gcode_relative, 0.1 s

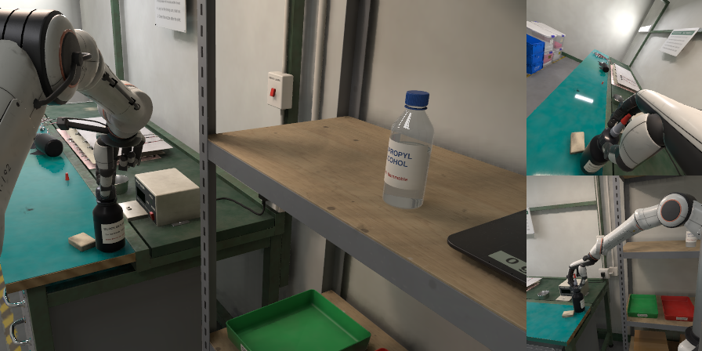R -235 793 172, -20 6 -98, -47 87 15, 34, tips 22 41 175, 33 95 177, 9 97 177, -14 57 88, -30 57 78. Camera 368 -183 625, -20 91 -36, 97 23 3

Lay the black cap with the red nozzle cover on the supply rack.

G91 G1 X-0.1 Y-1.5 Z-7.0 A0.0 B0.0 C0.0 S19.2
M100 (thumb) 1.2 1.1 -0.5
M100 (index) 1.0 0.8 -0.2
M100 (ring) 0.1 1.0 -1.5
M100 (little) -0.9 0.9 -1.6
